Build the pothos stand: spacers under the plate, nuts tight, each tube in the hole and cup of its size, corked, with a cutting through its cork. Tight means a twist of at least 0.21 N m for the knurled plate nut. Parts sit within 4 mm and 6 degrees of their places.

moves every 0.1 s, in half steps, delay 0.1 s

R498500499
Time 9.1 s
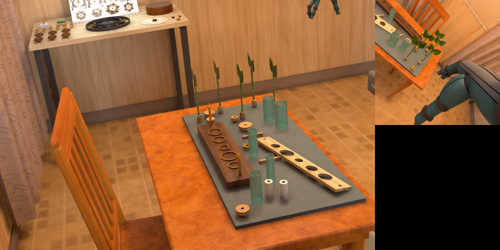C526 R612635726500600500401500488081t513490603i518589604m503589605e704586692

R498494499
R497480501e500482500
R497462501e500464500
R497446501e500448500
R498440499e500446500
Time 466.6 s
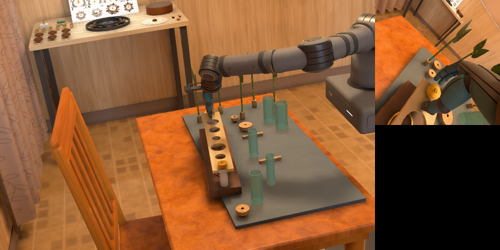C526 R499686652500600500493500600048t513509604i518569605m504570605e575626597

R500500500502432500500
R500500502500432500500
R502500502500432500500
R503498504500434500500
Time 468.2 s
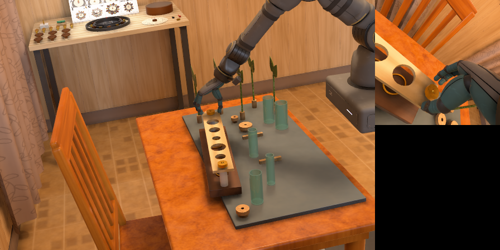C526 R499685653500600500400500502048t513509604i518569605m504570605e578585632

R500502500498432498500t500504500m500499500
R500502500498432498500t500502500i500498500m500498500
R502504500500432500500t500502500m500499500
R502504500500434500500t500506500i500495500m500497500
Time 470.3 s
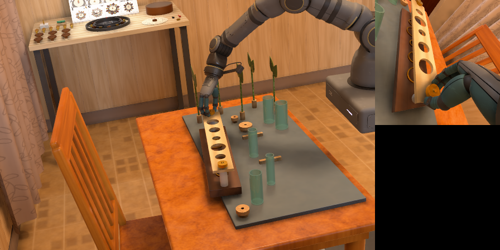C526 R499686652500600500437500422025t513518605i518557606m504554605e570595644

Ri500494499m500501500
R500502502t500506499m500499499
Rt501511498i500494498m500498499
Rt501513497i500492497m500496498
Ri499491497
Rt501512498i499490497m500495499
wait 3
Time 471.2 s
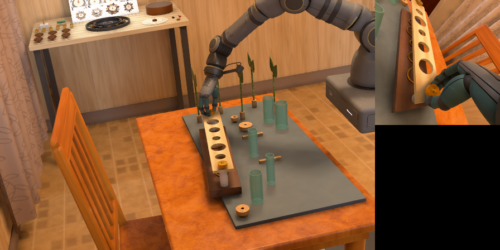C526 R499686652500600500437500422020t512519605i518553606m503552606e570595644

R500502502500506500500
R500502502500514500500
R500500502500526500500
R500500502500536500500
R498500502500546500500e512476477
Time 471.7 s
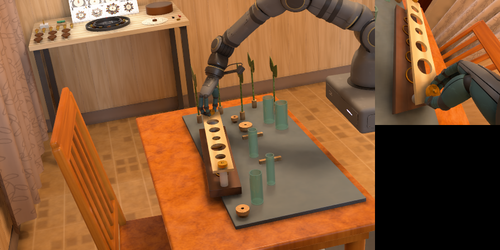C526 R499686652500600499430500428020t511519605i518552606m503552606e571594643

R498500502500550500500
R498500502500552500500
R501500504502550500500t504512497i499493497
R501502506502550500500
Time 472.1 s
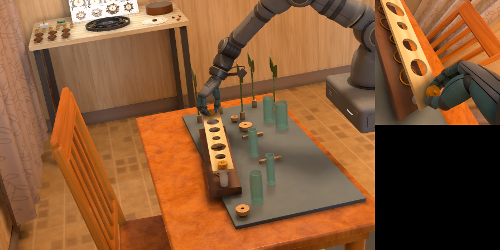C526 R499686652500600499413500451020t511519605i518551605m503553606e573590640

R499502506502546500500
R500502508500538500500
R500500508500526500500
R500500508500516500500
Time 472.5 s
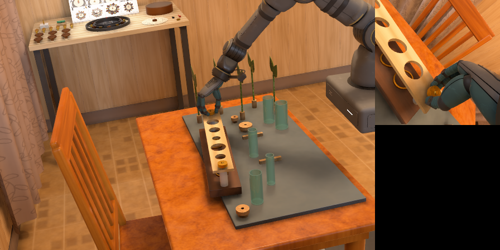C526 R499686652500600499403500474019t511520604i518550605m504554606e576587636

hold
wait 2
Rt503506499i500497499m500497499
Rt500501500i500500501m500499500
Rt500499500i500501500m500501500
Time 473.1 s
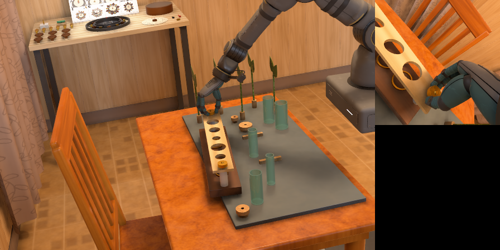C526 R499686652500600499402499478020t511520604i518550605m504554606e576586636

Rt500498500i500501500m500502500
Rt500498500i500502499m500502500
Rt500497500i499502500m500503500
R501500504t501493500i499511500m500511500
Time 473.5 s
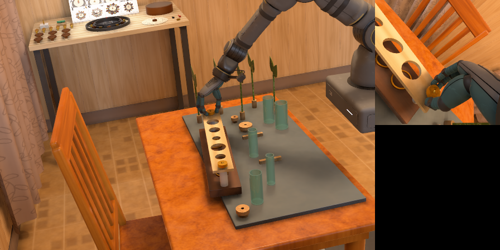C526 R499686652500600500402500479025t511518604i519554605m504556606e576586636

Rt501493500i499515499m500514499
Rt501496500m499513499
Rt501499500i500504500m499506499
Rm500499500
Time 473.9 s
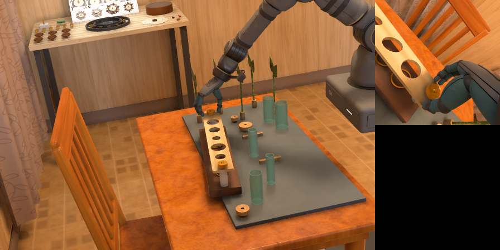C526 R499686653500600500402500479045t512511604i517568605m503570605e576586636

Rm500496500
R500500500500498500500
R500498500500494500500
R500498500500486500500t500502500i500499500
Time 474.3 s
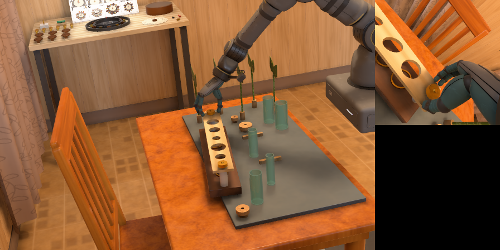C526 R499686653500600500402500478043t512511604i518567605m503567605e576586636

R500498500500476500500t501506500i500496500m500499500
R500498502500466500500t500501500i500499500
R500498502500460500500t500505500i500496500m500498500
R500498502500456500500t500499500i501500500
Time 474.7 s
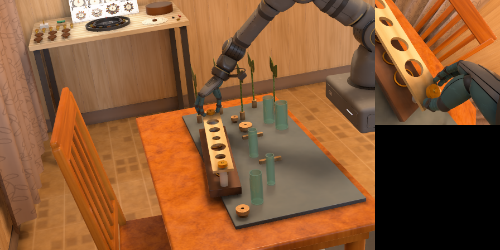C526 R500686652500600500407500464038t513515604i518565605m503566605e575587637

R502500502500456500500i500501500
R500500502500458500500i500501500m500499500
R500500502500460500500
R500502502500466500500
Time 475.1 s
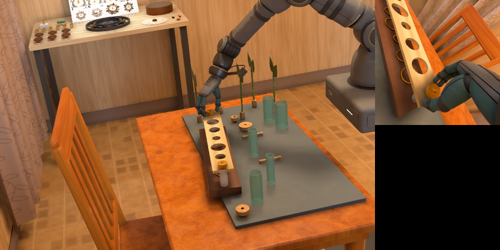C526 R500686653500600500419500441038t513514604i518565605m503565605e573590641

R500502502500474500500
hold
R500500500498492500500
hold
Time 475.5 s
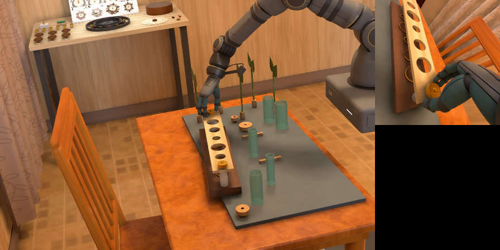C526 R500686653500600500428500430038t513514604i518565605m503564605e572593643

R500500500
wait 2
Rt500505500i500495500m500496500
hold
Rt500505500i500495500m500496500
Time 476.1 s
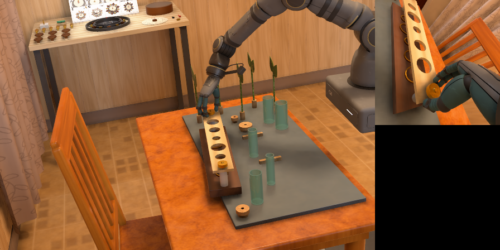C526 R500686653500600499429499429036t513515604i518563605m503563605e571593643

Rt500505500i500495500m500496500
Ri500495500m500496500
Rt500505500i500495500m500496500
Rt501506500i500499500m500496500
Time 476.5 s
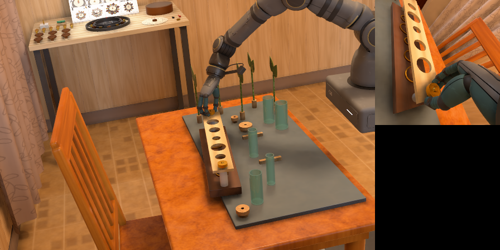C526 R500686653500600499429499429026t512519605i518557606m503558605e571593643

Rt501507500m500496501
Rt501501499m500495500
Rt501508498i500494498m500498499
R500500500500504500500t502520494i499486496m500495497
R500500502500508500500t503525492i499484495m500494497
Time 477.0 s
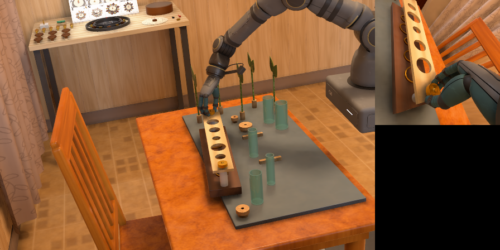C526 R500686653500600499429499429022t512521605i518556605m503554606e571593643

R500500500500514500500
R500500500500520500500t504524491i499483494m501493497e503492485
R500500500500524500500t505526490i499482494m501492497
R500500500500526500500t506528488i499481492m501491496
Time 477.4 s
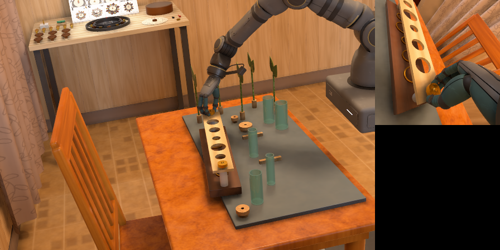C526 R500686653500600499425499434019t510523604i518555605m503554605e572592642

R498500502500526500500t507531486i499479491m500490495
R498500500500520500500t508531486m500489495
R498498502500514500500
Rt510531487i498480492
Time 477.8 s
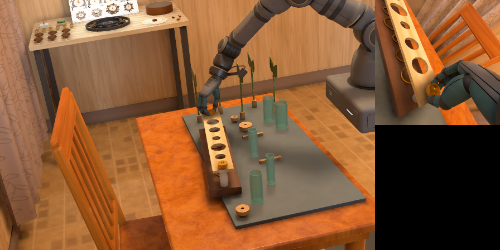C526 R500686653500600499416499446018t508524604i519554605m503554605e573590640

hold
Rt512531486
hold
hold
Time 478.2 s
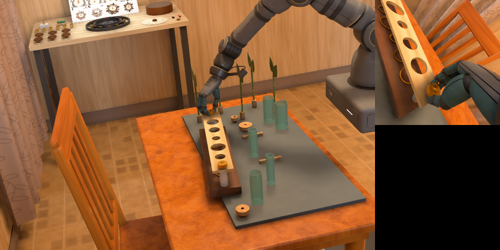C526 R500686653500600499414499448018t508524604i519554605m503554605e573590640

R500498500500506500500
R500498500500512500500
R500500500500520500500
R500500498500524500500t512531486i498479491
